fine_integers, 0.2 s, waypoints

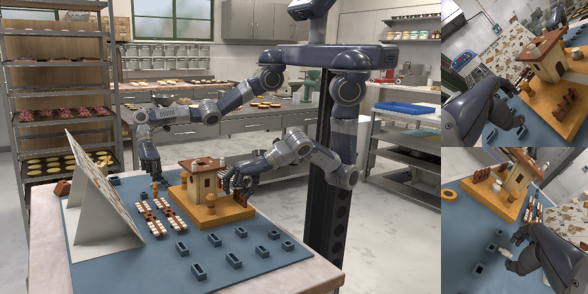R 598 -252 952, 0 0 -100, 2 100 0, 38, tips 15 20 124, 24 73 125, 6 74 125, -10 40 66, -22 39 60. L 459 168 1023, 28 -13 -95, -86 40 -31, 48, tips 14 -15 124, 24 -78 125, 6 -78 125, -10 -40 66, -21 -39 60. Base. Camera 954 981 1448, -45 -85 -28, -88 47 1
59819,-25205,95200,285,31376,-44,3839,1484,2020,12431,2407,7336,12517,578,7382,12512,-984,4047,6608,-2161,3863,5971,45893,16827,102272,-15897,24817,-3933,4767,1449,-1506,12423,2374,-7772,12536,601,-7773,12522,-986,-3996,6586,-2109,-3875,5962,0,0,0

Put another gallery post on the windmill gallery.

60019,-25171,93198,285,31382,-47,3793,1494,2027,12432,2405,7341,12515,580,7365,12507,-985,4043,6564,-2141,3865,5976,45923,16835,102252,-15898,24818,-3935,4738,1456,-1516,12425,2372,-7814,12530,599,-7779,12518,-991,-3986,6583,-2125,-3924,5919,-6,-4,-2
